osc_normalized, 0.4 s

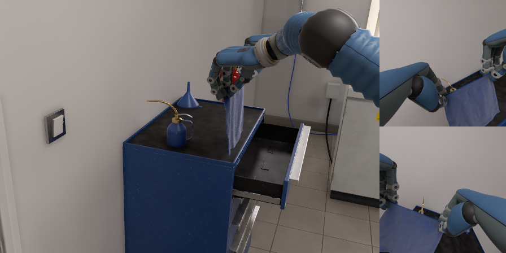R 714 -532 430, 33 17 -93, 94 -13 31, 0, tips 27 64 199, 36 86 201, 7 81 200, -22 81 194. L 732 -310 430, 25 -30 -92, -94 13 -30, 0, tips 26 -63 198, 37 -85 201, 7 -80 198, -22 -81 194. Camera 411 1042 840, 30 -88 -37, -94 -33 4

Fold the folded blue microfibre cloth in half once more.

[0.000, 0.000, 0.000, 0.000, 0.000, 0.000, 1.00, 0.000, 0.000, 0.000, 0.000, 0.000, 0.000, 0.000, 0.000, 0.000, 0.000, 0.000, 0.000, 0.000, 0.000, 0.000, 0.000, 0.000, 0.000, 1.00, 0.000, 0.000, 0.000, 0.000, 0.000, 0.000, 0.000, 0.000, 0.000, 0.000, 0.000, 0.000]
